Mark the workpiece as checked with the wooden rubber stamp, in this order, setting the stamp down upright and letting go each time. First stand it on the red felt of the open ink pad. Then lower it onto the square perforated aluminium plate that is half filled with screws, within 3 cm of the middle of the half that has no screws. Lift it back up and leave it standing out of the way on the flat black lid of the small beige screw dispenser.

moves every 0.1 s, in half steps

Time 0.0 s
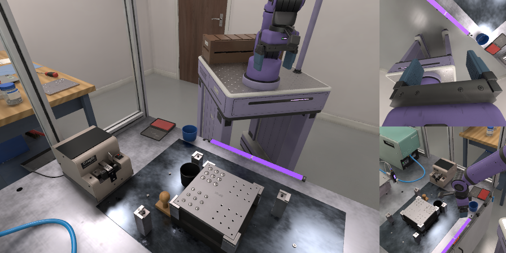C534 R568559421500600500402500482094e591444499

R501498503500500500466
R499498502
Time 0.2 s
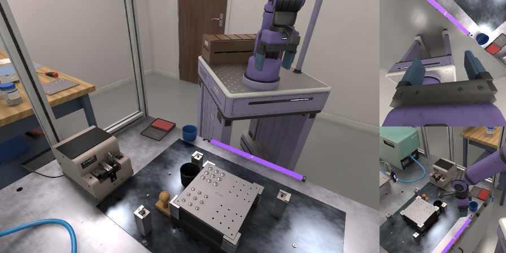C534 R568559421500600500402500482075e591444499

R496500498500504500500
R489500494500508500500
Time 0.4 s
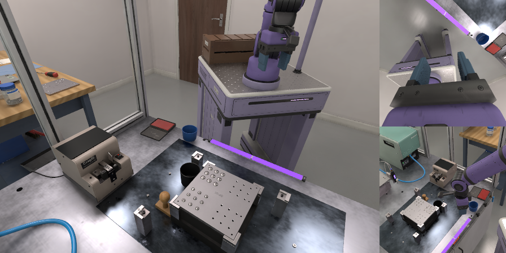C534 R568559420500600500402500483060e590444499

R483502489500510500500
R477504483500514500500
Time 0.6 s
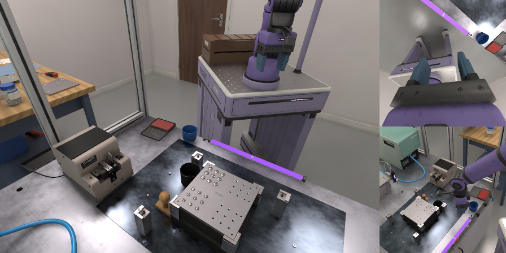C534 R566560418500600501401500488060e590445497

R471506477500520500500
R463506471500526500500
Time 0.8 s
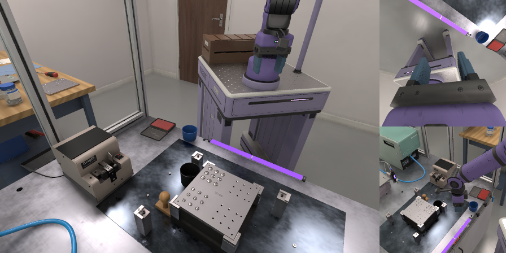C534 R562560415500600501400500496060e588445494

R458508468500528500500
R450510462499532502500
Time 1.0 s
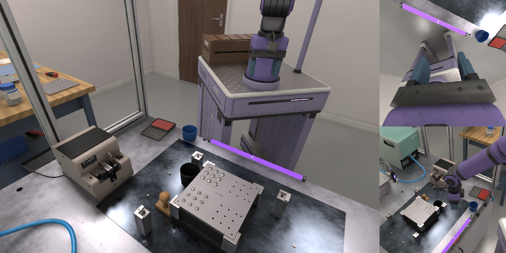C534 R557562411500600501400500507060e586447489

R448512458499536502500
R447516455498538499500
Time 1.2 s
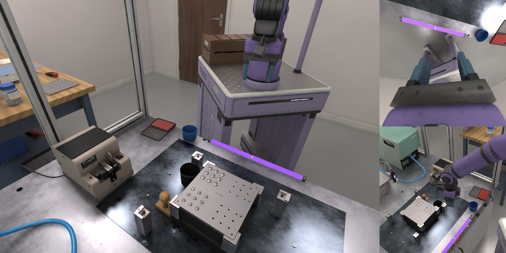C534 R551563406500600501402500521060e584448483

R447518455498538499500
R445518454499538502500
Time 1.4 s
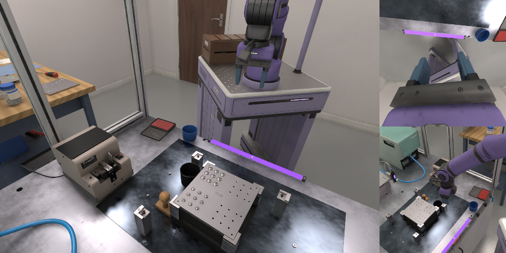C534 R545566401501600500406500535060e581451477

R446518457499538502500
R444518456500538500500
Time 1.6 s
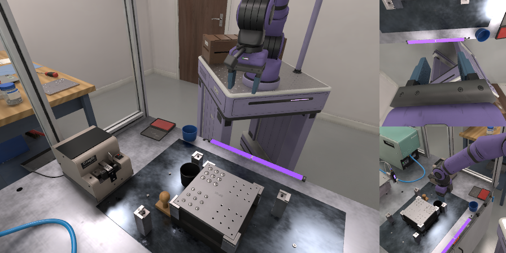C534 R539568396500600500413500548060e579454470

R443518455500538500500
R444516453499538502500
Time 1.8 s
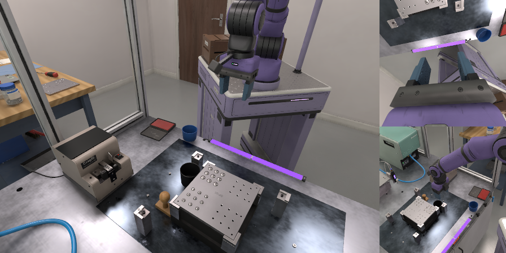C534 R533570391500600501420500561060e576457464

R446516457499538502500
R446518457500538500500
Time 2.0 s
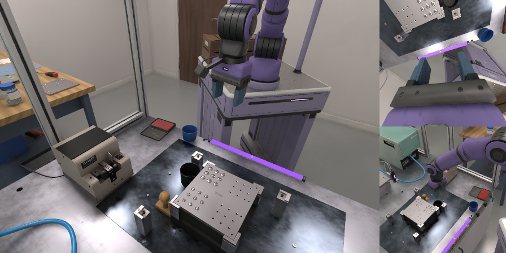C534 R527572386500600501430500572060e574461458

R445522454500538500500
R447524455497538501500
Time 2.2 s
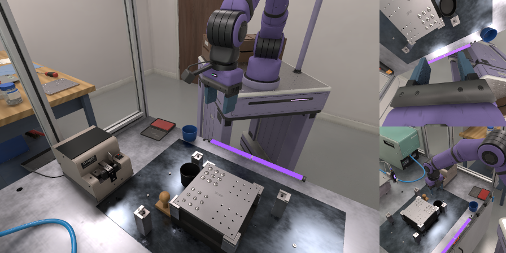C534 R522574382501600501438500579060e571465452

R446526457499538502500
R447526460499536502500
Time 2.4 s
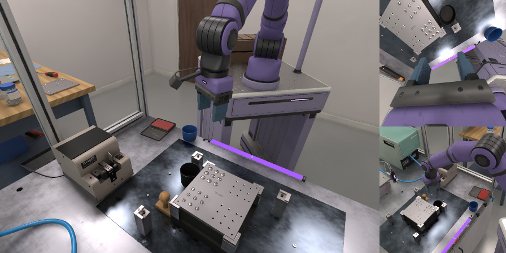C534 R516577377500600501450500587060e569470446

R446530457499538502500
R449530456497538501500
